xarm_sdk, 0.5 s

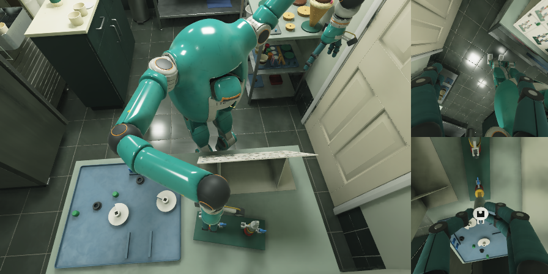R 526 -357 255, -1 -3 -100, 73 -69 1, 15, tips 0 -17 145, 12 16 146, -12 15 146. L 300 321 360, 0 0 -100, 0 -100 0, 126, tips 0 75 145, 12 -74 147, -12 -74 147. Base. Camera 636 -428 939, -44 26 -86, 56 83 -3
right.set_servo_cartesian([525.9, -357.4, 255.4, 179.3, 1.4, 46.7])
right.set_gripper_position(102)
right.move_thumb(0.0, -16.7, 144.7)
right.move_index(11.5, 16.4, 146.3)
right.move_middle(-11.5, 14.8, 146.3)
left.set_servo_cartesian([300.2, 320.6, 360.1, 179.9, -0.2, -0.2])
left.set_gripper_position(850)
left.move_thumb(0.0, 75.1, 145.5)
left.move_index(11.5, -74.1, 146.5)
left.move_middle(-11.5, -74.1, 146.5)
base.move(0.0, 0.0, 0.0)

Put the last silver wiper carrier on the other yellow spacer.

right.set_servo_cartesian([525.3, -357.2, 243.5, 179.3, 1.4, 47.2])
right.set_gripper_position(3)
right.move_thumb(0.0, 4.4, 134.3)
right.move_index(11.5, -0.8, 139.1)
right.move_middle(-11.5, -2.1, 139.2)
left.set_servo_cartesian([300.0, 320.7, 360.1, 179.9, -0.2, -0.2])
base.move(0.1, 0.0, 0.0)
